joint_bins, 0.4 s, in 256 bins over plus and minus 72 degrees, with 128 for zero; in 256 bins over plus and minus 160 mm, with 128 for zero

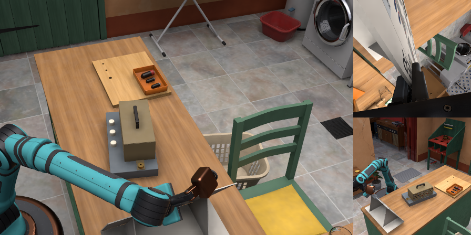R joints 68 18 67 44 94 -41, 497 -654 263, 64 27 -72, 21 84 50, 3. Base. Camera -6 -1228 1312, 47 57 -67, 80 -60 5

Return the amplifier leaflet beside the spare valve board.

127 129 115 129 136 137 1 128 128 128
